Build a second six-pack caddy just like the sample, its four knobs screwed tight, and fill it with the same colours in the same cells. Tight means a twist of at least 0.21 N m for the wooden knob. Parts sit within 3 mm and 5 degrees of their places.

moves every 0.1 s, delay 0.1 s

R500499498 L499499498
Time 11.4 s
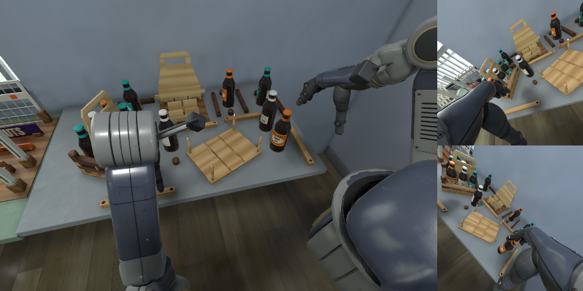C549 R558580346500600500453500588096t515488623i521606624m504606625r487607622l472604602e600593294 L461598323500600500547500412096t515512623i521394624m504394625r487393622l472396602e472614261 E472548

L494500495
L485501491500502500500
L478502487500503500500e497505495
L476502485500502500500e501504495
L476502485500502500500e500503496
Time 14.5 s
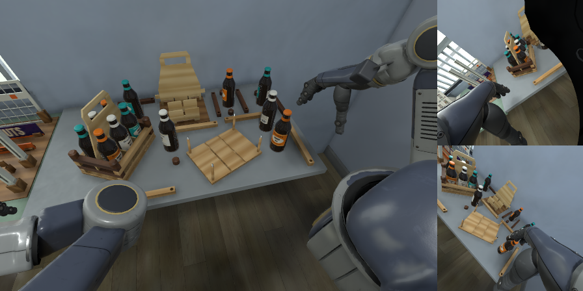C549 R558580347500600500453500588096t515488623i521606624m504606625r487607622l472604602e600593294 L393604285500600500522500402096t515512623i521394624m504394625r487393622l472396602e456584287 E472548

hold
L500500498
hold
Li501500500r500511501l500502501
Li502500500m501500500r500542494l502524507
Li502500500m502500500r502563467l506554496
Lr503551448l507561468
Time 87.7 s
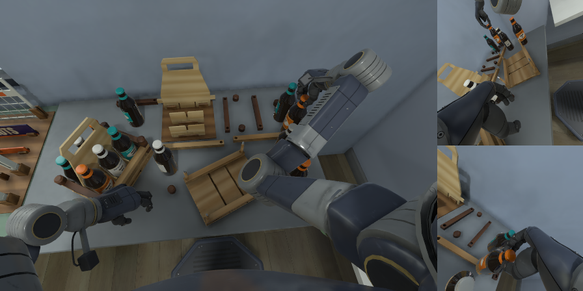C560 R569626364500600500490500599018t515530624i524562625m505564625r490543556l478542551e527612294 L443650283500600499425500434041t515481625i524425625m506426625r490460566l479461559e398592196 E494560

R517499479e506504498
R514500476e505506495
R513500475e505506494
R512499476e505505495
R510500479e504506495
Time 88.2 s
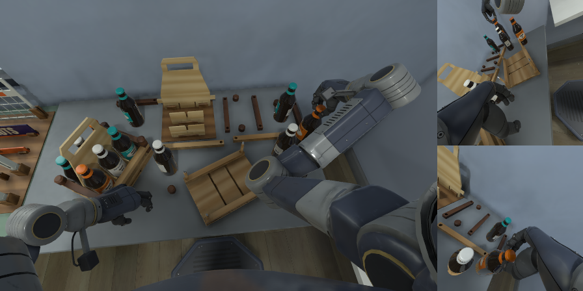C560 R578627352500600501490499599018t515530624i524562625m505564625r490543556l478542551e530616291 L443650283500600499425500434041t515481624i524425625m506426625r490460566l479461559e398592196 E494560

R508503480e503506493
R505505481e501507490
R502507482e500508487
R501508482e500509485
R500507482e500509483
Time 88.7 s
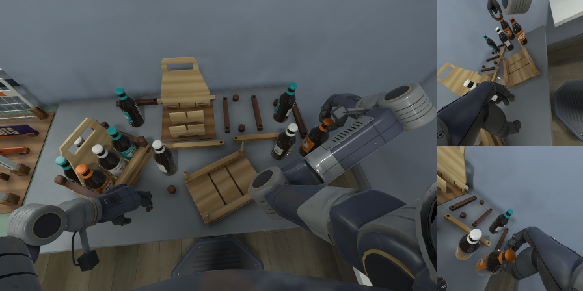C560 R581630343500600500490500600018t515530624i524562625m505564625r490543556l478542551e531619286 L443650283500600499425500434041t515481624i524425625m506426625r490460566l479461559e398592196 E494560

R500508483t502524491i497487495e499509483
R500508485e499508483
R500504490e500505490
R500500496e499501497
Re499500501
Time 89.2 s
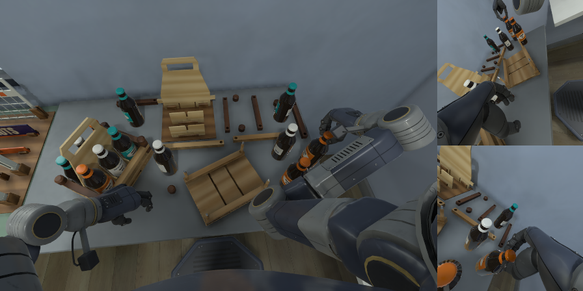C560 R581634335500600501490499600018t515530624i524562625m505564625r490543556l478542551e531623278 L443650283500600499425500434041t515481625i524425625m506426625r490460566l479461559e398592196 E494560

hold
hold
R500500499
R501502498
R501502498
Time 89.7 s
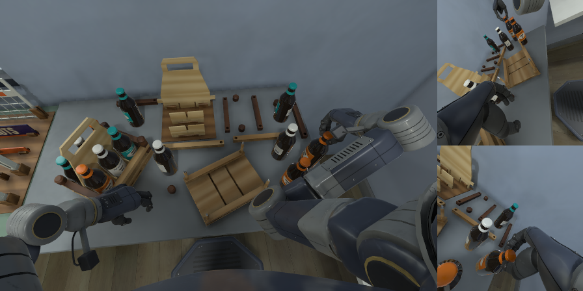C560 R580635335500600500490500599018t515530624i524562625m505564625r490543556l478542551e531623277 L443650283500600499425500434041t515481624i524425625m506426625r490460566l479461559e398592196 E494560

R500502499
R500503499
R500503499
R500503499
R500503499
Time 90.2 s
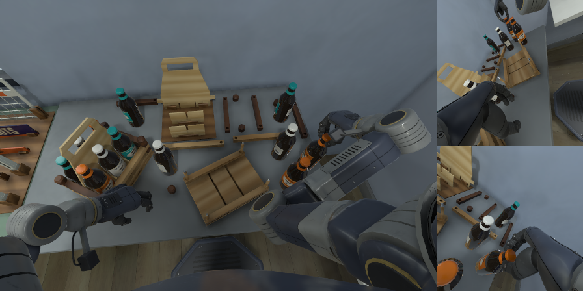C560 R581637335500600500490500599018t515530624i524562625m505564625r490543556l478542551e531624275 L443650283500600499425500434041t515481624i524425625m506426625r490460566l479461559e398592196 E494560

R501498499
hold
hold
hold
R500498498
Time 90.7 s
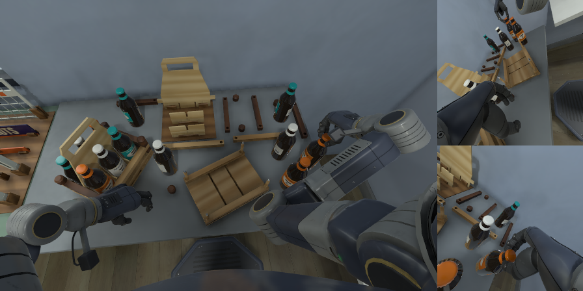C560 R581637336500600500490500599018t515530624i524562625m505564625r490543556l478542551e531624275 L443650283500600499425500434041t515481624i524425625m506426625r490460566l479461559e398592196 E494560

hold
hold
R500499499t501524491m501488494
R500500499
hold
